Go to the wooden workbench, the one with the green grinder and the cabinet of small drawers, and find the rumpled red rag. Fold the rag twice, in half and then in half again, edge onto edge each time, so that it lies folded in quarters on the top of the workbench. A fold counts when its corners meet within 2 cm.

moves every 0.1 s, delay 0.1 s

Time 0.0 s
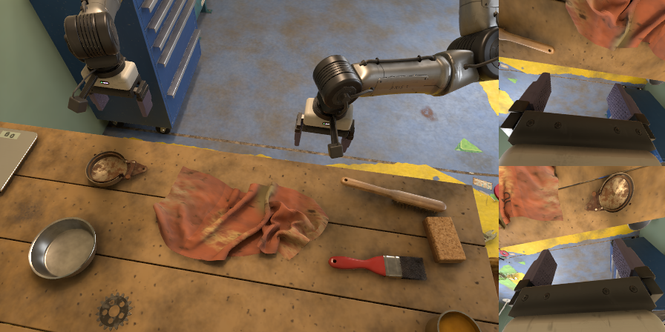C557 R429638381500600500402500519094e417603461 L539654367500600500402500519094e617612390

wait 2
L500499500
R500499500e499503499 Le500503499
Re498506499 Le500506498
Re498508498 Le500508497
Re498508498 Le500508496
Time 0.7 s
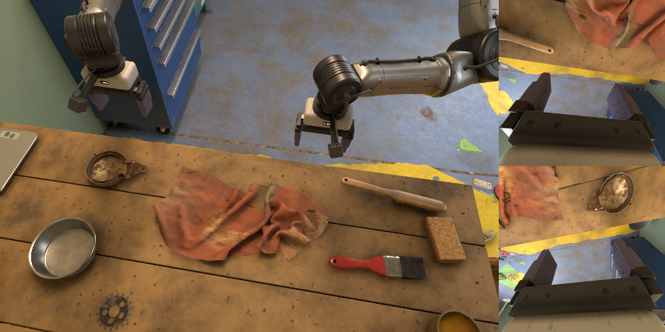C557 R429637381500600500402500519094e417605460 L539653367500600500402500519094e617614389

Re497509498 Le500509496
Re497510497 Le500511496
Re497512497 Le499512495
Re497513496 Le499513495
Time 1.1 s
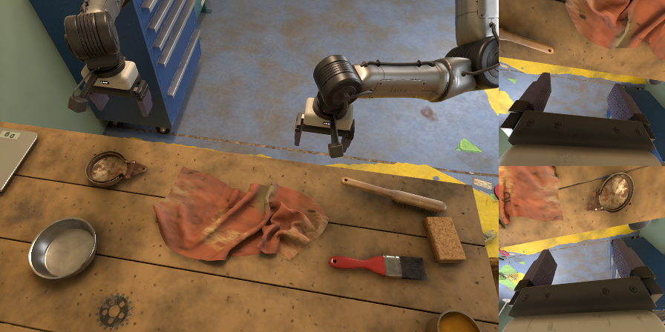C557 R429637381500600500402500519094e416609459 L539654367500600500402500519094e617619387

Re497514495 Le499514494
Re497515495 Le498514494
Re497515495 Le498515494
Re497515494 Le497515494
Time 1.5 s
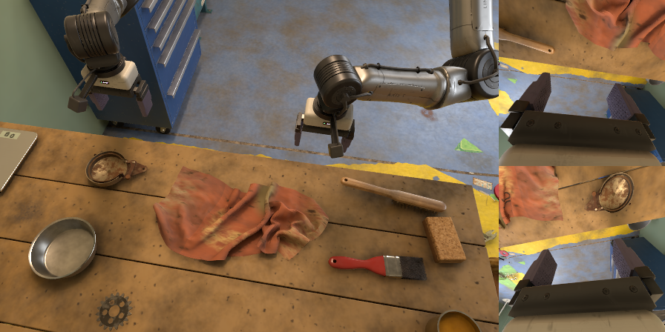C557 R429637381500600500402500519094e414615457 L539653367500600500402500520094e617625385

Re498515494 Le497515494
Re498514494 Le497514494
Re496511494 Le497513494
Re493506495 Le497513494
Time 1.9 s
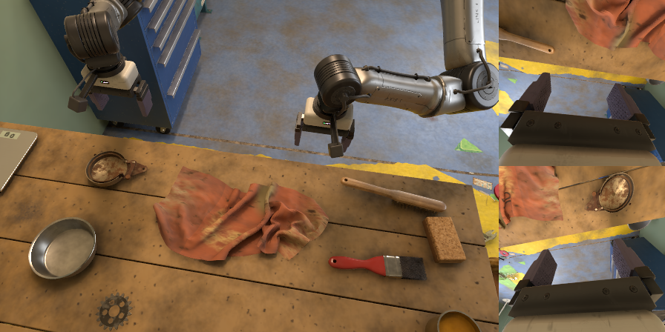C557 R429637381500600500402500519094e413621455 L539653367500600500402500520094e615631382

Re491502497 Le496513494
Re491501497 Le496513494
Re491502497 Le496513494
Re492503497 Le497510492
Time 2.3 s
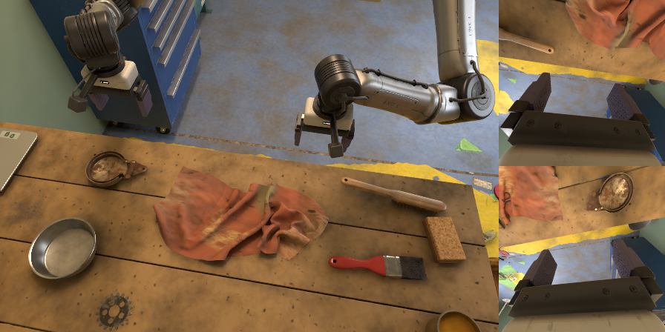C557 R429637381500600500402500519094e409622454 L539653367500600500402500519094e614636380

Re493504496 Le498507490
Re494505496 Le499505490
Re495503497 Le500503492
Re496501498 Le500501494
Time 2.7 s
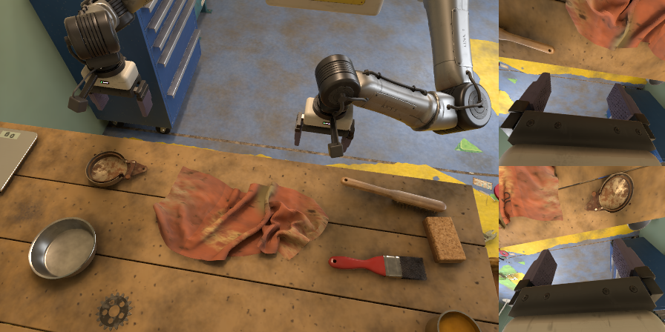C557 R429637381500600500402500519094e407624452 L539653367500600500402500519094e614639376

R500501500e497501499 L500501500e501501495
Le501501496
hold
hold
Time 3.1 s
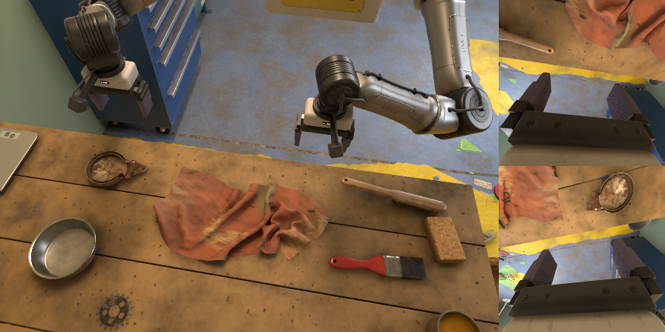C557 R429637381500600500402500519094e406624452 L539653367500600500402500519094e614639374

hold
hold
R502504499500497500497e498498501 L500503498500505500497e504493496
R504509499500494500500e497496503 L500506496500511500490e509485492
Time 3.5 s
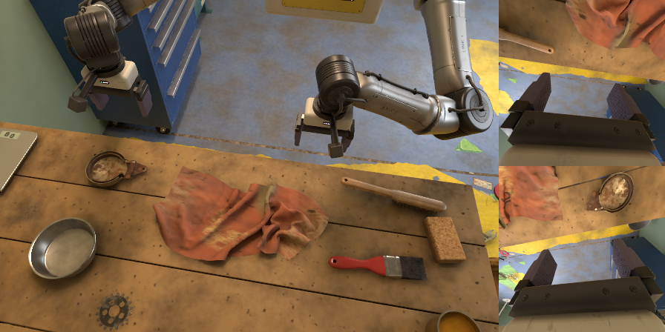C557 R429638381500600500402500518094e406624452 L539654366500600500402500522094e614638374

R507515499500489500490e497495504 L501511493500519500500e513475489
R509520498500485500482e497495504 L501514491500526500482e514468488
R510525497500482500500e497493503 L502517489500531500500e513466489
R511526497500481500482e499497502 L502517488500533500490e508478493
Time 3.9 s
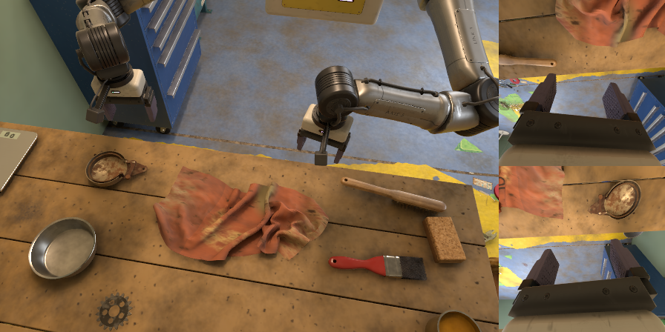C557 R432646380500600500400500498077e405622453 L539660363500600500416500554076e619626369

R511526498500481500500 L502518487500533500500
R512526498500481500492 L501518488500534500492
R512526498500480499500 L502519489500534500500
R512526497500480499492 L502518488500534500492
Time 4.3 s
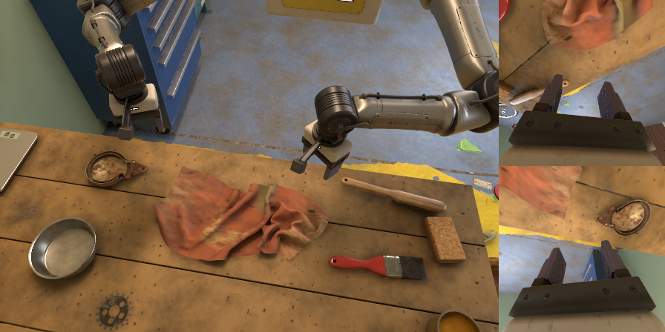C557 R438658379500600500406500466056e406625453 L540668357500600500457500590056e620624369

R511526497500481500500 L502518488500534500500
R511526497499481500492 L501518488500534501492
R511526498499481500500 L501518488500533500500
R511526498500481500493 L501518488500533500493
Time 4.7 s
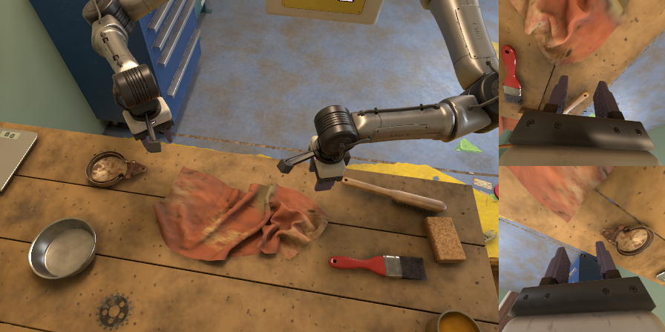C557 R442669378500600500419500441040e408629452 L540676352500600500504500600040e620625369

R512525498500481500500 L501518488500534500500
R512526497500481500494 L501518488500534500494e497498499
R511526498500481500500 L502518488500534500500
R511526497500481500495 L502518488500534500495
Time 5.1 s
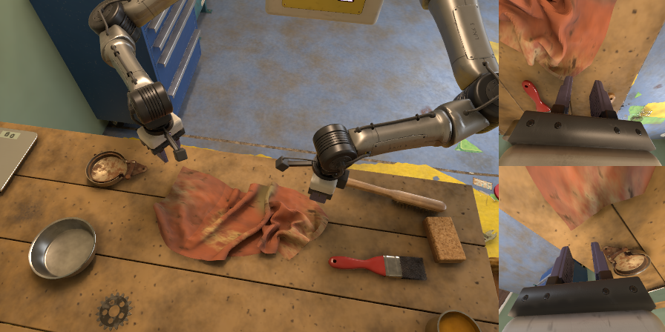C557 R447679377500600500436500423031e410633450 L541682347500600500546499589031e619625369

R511525497500481500500 L501518488500534500500
R511525498500481500500 L501517489499532501500
R509520498500484500500 L501514491500527501500
R507515499500489500500 L501511493500520500500
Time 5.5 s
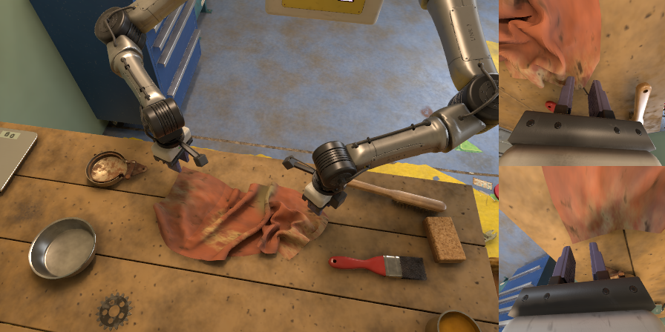C557 R451689375500600501458501409026e413637447 L541690343500600500580500560026e617626369

R504508499499494500500 L500505496500511500500
R501503500499498500497 L500502499499503500497
L500500500
L500500500500500500500
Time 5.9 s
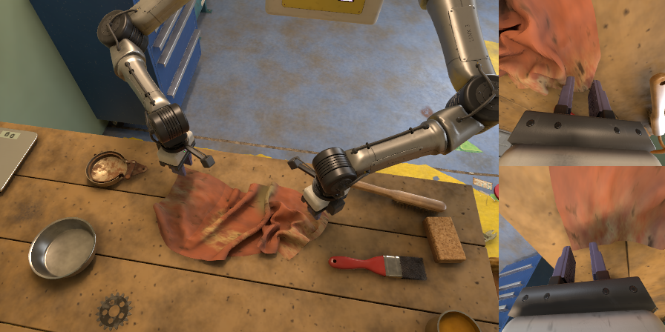C557 R452691375500600500463500407026e414638447 L541691342500600500586500552026e616626369

hold
hold
hold
hold
R502511499 L500511501500501500500
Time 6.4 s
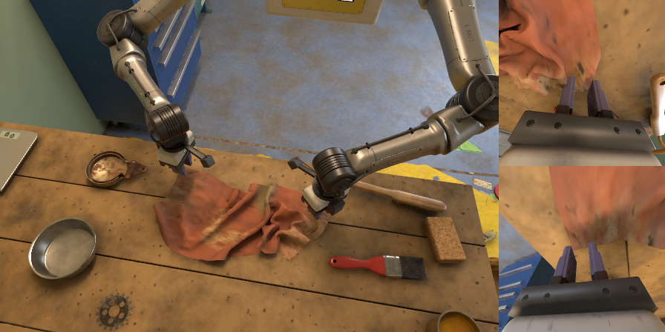C557 R452691375500600500463500407023e414638447 L541691342500600500586500551023e616626369

R503521498500499500500 L499521501500502500500
R503526499 L499526502
R501522499500499500500 L500522501
R500513499 L500514500
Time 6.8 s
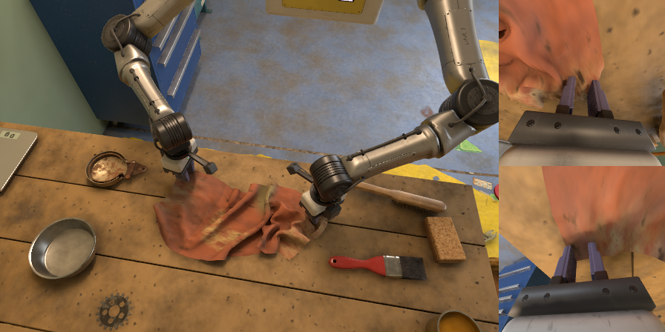C557 R453700375500600500464500407023e416642447 L541700342500600500587500550023e614631370

hold
R501505501500500500490 L501506501500500500490
R501505502500500500490 L501506502500500500490
R501505502500500500490 L501506502500500500490
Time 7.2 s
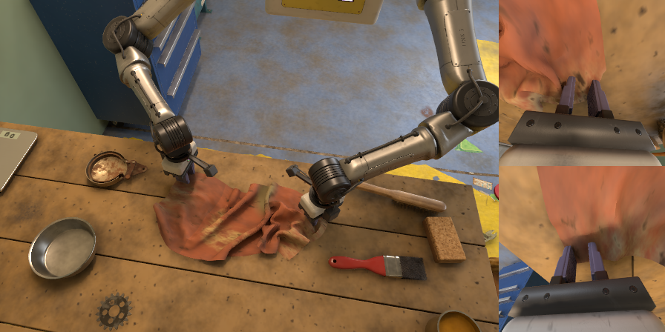C557 R453700374500600500464500407024e416642447 L541700342501600500587499550019e614631370

L501506502500500501491
R500505502500500500490 L501506502499500501493e500499499
R500505502501500500493 L501506502499500500495e500499500
R500505502501500500493
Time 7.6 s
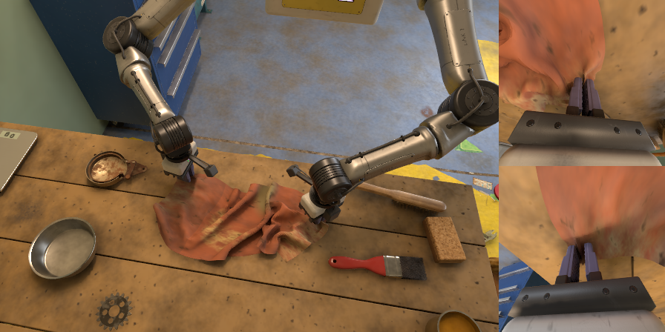C557 R453700374500600500464500407006e416642446 L541700342500600500587500550003e614630370

hold
R500505503500500500500
hold
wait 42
R498492504 L502493503500495500500
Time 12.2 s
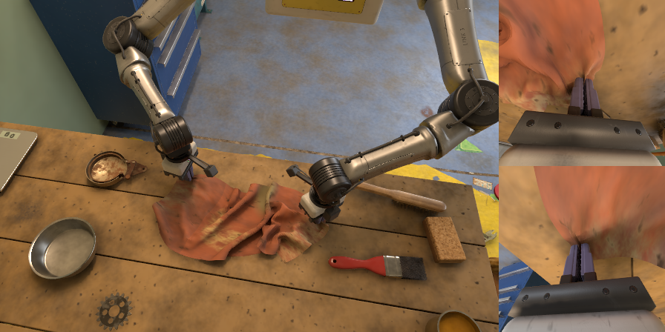C557 R453700374500600500464500407004e416642446 L541700342500600500587500550003e614630370

R496478504 L504479505500490500500
R494464503500500500495 L506464505500485501500
R492457501 L508457505500482500500
R490458502 L510458506500481500500
